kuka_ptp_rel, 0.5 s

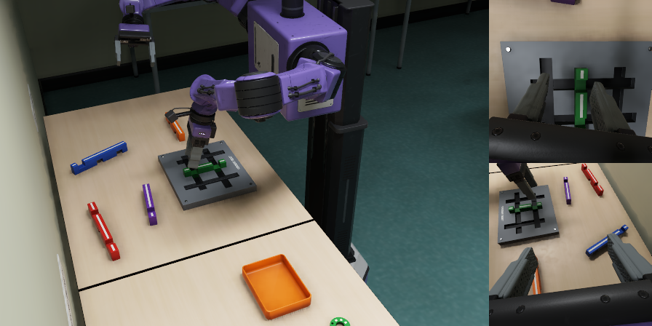R joints 129 83 53 110 123 72 -99, 474 -248 260, 15 80 -58, 98 -6 17, 94. L joints 111 40 59 133 51 77 68, 392 97 90, 28 -3 -96, -12 -99 0, 56. Torso joints 677. Base. Camera 633 1354 936, -25 -79 -57, -95 32 -3

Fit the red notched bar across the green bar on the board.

L: PTP_REL {A1 0.74, A2 8.51, A3 -3.25, A4 -10.82, A5 11.00, A6 -13.45, A7 -35.37}
